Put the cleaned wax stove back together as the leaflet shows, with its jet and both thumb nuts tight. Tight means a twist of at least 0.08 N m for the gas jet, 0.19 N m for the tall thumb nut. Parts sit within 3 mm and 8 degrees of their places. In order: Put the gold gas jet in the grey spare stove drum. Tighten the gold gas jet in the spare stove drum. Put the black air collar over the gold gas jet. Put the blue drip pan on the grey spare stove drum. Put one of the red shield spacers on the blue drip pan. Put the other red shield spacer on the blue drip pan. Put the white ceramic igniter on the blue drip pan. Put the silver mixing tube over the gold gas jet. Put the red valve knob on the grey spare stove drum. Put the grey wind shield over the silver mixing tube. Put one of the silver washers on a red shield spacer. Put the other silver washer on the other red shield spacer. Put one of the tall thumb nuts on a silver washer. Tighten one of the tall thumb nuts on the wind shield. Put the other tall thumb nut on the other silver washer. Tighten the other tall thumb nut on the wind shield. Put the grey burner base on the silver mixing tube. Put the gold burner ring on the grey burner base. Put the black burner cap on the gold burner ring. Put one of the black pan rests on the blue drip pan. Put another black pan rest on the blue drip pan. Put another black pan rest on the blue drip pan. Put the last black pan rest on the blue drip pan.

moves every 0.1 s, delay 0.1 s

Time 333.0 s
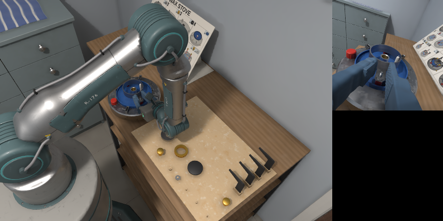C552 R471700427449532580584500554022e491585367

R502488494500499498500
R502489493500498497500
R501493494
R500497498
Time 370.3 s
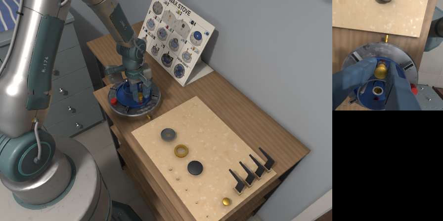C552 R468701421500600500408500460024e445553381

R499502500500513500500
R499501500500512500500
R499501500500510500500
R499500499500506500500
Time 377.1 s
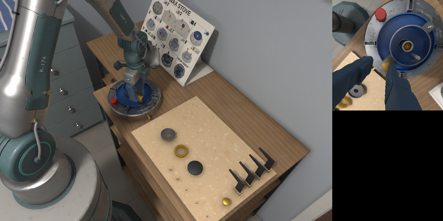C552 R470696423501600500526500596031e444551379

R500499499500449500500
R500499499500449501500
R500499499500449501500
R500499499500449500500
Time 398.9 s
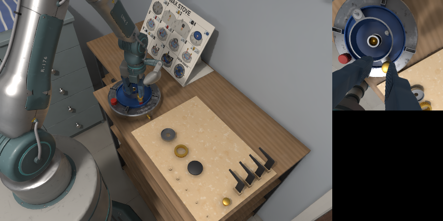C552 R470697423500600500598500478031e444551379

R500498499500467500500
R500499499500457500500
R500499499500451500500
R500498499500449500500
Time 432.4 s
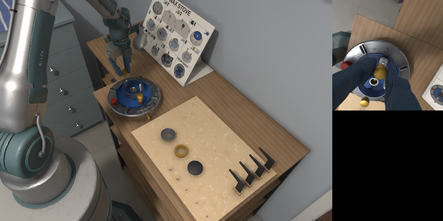C552 R454694453501600501577499564024e434558392

R500508499
R500505499
hold
hold
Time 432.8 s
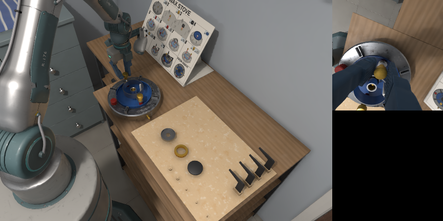C552 R454698453501600501577499564024e435560394

hold
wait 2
R501499497
hold
R501498498
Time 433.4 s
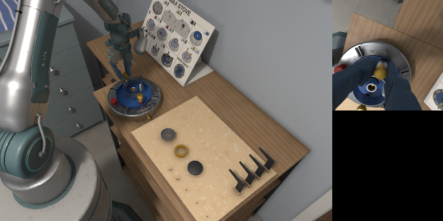C552 R454698453501600502577499564024e435560394

hold
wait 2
R500499498
R500500498
R500501498
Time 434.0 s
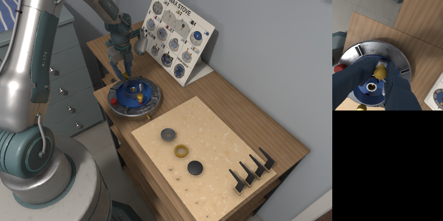C552 R455698453501600502577498564024e435560394

R500501499
R500501499
R500502499
R499502498
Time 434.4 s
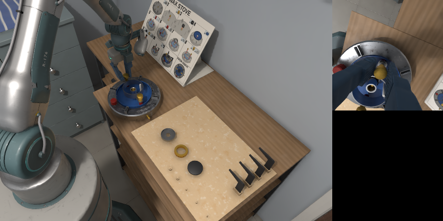C552 R455699453501600502577499564024e435561394

R499502498
hold
hold
hold
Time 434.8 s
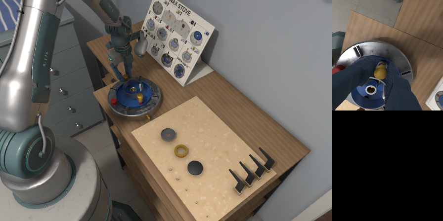C552 R454700453501600502577498564024e435561395

R500501499
R499502499500501500500
R500501498500504500500
R500501498501508500500
R501501497500512500500
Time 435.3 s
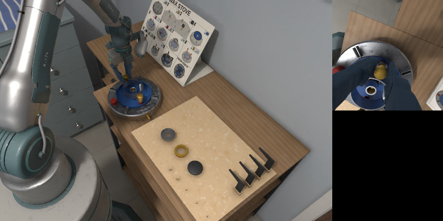C552 R455701453501600502579498561024e435562395

R501501497500516500500
R501501496500518500500
R501501496501518501500
R501501496500517501500
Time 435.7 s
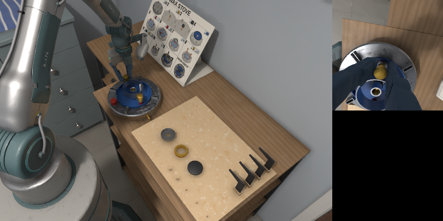C552 R455701452501600502591498541024e436561394

R501501496500516500500
R501500497500513500500
R500499497500510500514
R500499497500506500507
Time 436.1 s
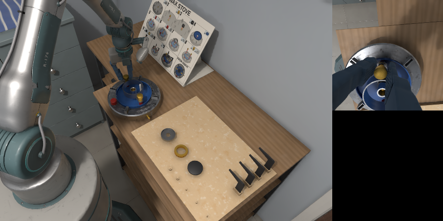C552 R456701452501600502598499521024e436561394

hold
hold
hold
hold
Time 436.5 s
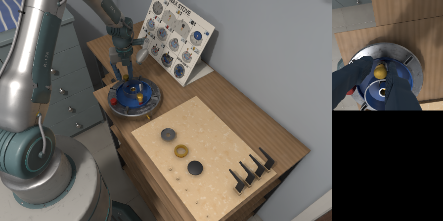C552 R456701451501600502599499517031e436561394

hold
R500498499
R500497499
R500493499
R500489499
R500487499499500500500
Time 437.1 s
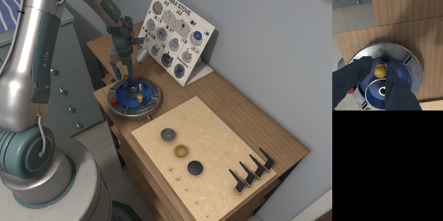C552 R456699451501600502598499517031e436560393

R499487498
R496491496
R494495494
R493498494
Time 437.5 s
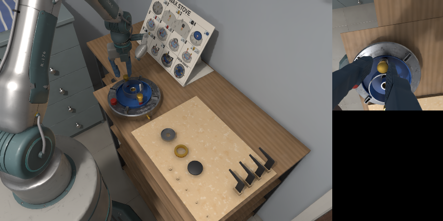C552 R454695450501600501599499517031e434558391

R495499495500501501500
R497500497
R499499498500500500500
hold
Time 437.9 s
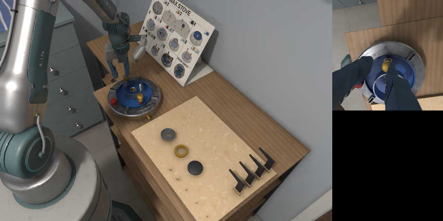C552 R453696449500600501599500517031e434557391

hold
R501498499499500500500
R501498499499498500500
R500499499500491501500
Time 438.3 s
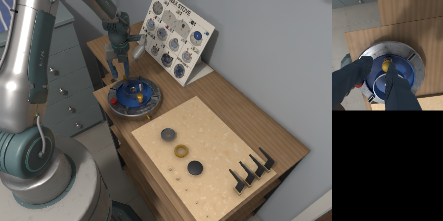C552 R453695450500600500598500518031e434558391

R500499499500481501500
R500498499500468500500
R500498499500458500500
R500498498500453500500
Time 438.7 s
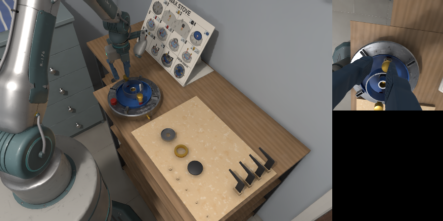C552 R453695450500600499581501558031e434558391

R500499498500451500500
R500499499501450500500
R500499499501449500500
R500498498500449500500
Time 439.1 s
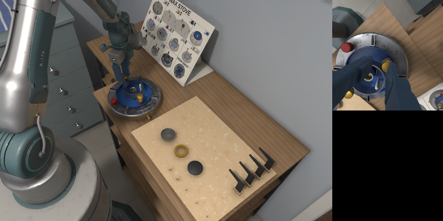C552 R453695450500600500520500598031e434558391

R500498498500450501500
R500499499500450501500
R501499499500450500500
R500498499500450500500
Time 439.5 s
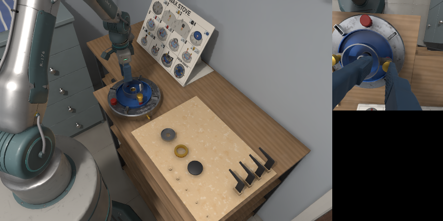C552 R453695449500600499447501585031e434558391

R500498498500450500500
R500498498501449501500
R500499498500449501500
R500499499500450500500
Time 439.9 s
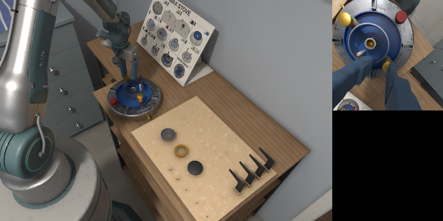C552 R453695449500600500403500525031e434558391

R499499499500450500500
R499499499500450500500
R500499499500450501500
R500498499500449501500
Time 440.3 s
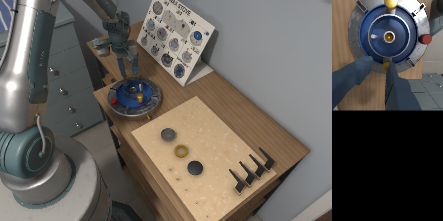C552 R453695450500600500412500452031e434558391

R500498499500449500500
R499498498500450500500
R499499498500450500500
R500499499500450500500
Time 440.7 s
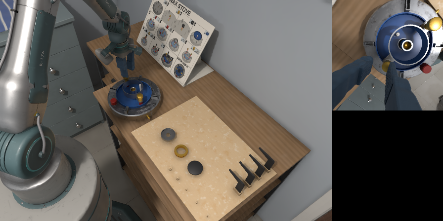C552 R453695449500600499470499405031e434558391

R500499499500450500500
R500498499500449501500
R500498499500450501500
R500498498501452500500
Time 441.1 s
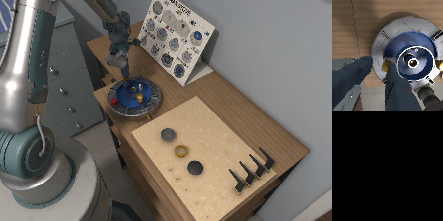C552 R453695450499600499543499410031e434558391

R500499498501455500500
R500498498500463500500
R500499499500474500500
R500499499500486500500
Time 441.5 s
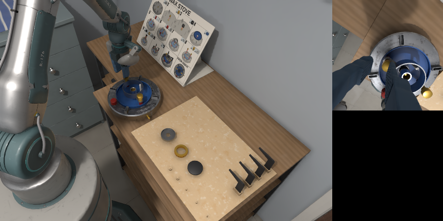C552 R453695450500600499584500446031e434558391

hold
hold
R500502498
R500505498500502500500
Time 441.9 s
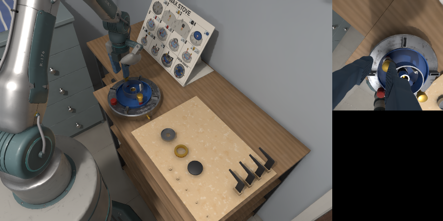C552 R453696449500600499586500450031e434558392

R500504498500510500500
R500502499500521500500
R501502499500534500500
R501502499500544500500
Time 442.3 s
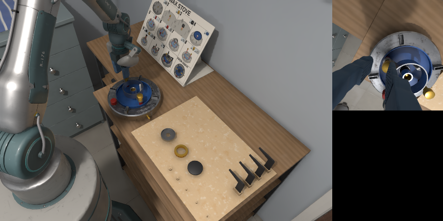C552 R453696450500600500568500427031e434558392

R501502498500550500500
R501502498500553500500
R500502497500554500500
R500502497500554500500
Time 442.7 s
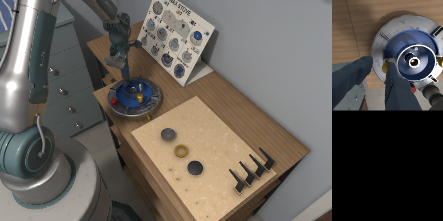C552 R453696450500600500498500400031e434558392

R500502498499553500500
R500502498499553500500
R500502498500554500500
R499502498501554500500
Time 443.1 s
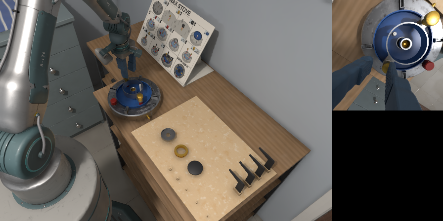C552 R453696450500600499428499431031e434559392

R499502498500554500500
R499502499500554500500
R499502499500554500500
R499502499500553499500
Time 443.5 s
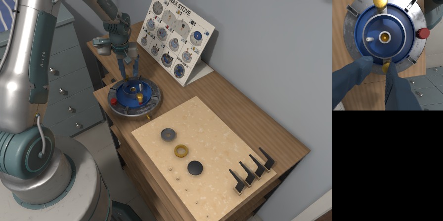C552 R453696449500600500400500504031e434558392

R499502499500553499500
R500502499500554500500
R500502499500554500500
R500502499500554500500
